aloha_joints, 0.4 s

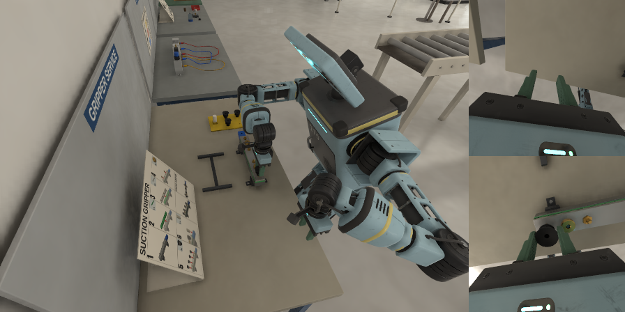R joints 110 6 -85 99 -91 94 -88, 398 53 114, 0 1 -100, 2 -100 -1, 40. L joints 123 84 -84 126 102 -103 -134, 349 394 189, 0 0 -100, 4 -100 0, 40. Torso joints 448. Base. Camera 655 698 877, -15 -69 -70, -98 21 1
[2.149, 1.462, -1.466, 2.201, 1.772, -1.801, -2.343, 0.36, 1.919, 0.101, -1.488, 1.724, -1.587, 1.647, -1.537, 0.36, 0.448, 0.000, 0.000, 0.000]

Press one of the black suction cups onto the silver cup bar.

[2.149, 1.462, -1.466, 2.202, 1.772, -1.801, -2.342, 0.36, 1.921, 0.096, -1.490, 1.717, -1.585, 1.653, -1.539, 0.48, 0.448, 0.000, 0.000, 0.000]
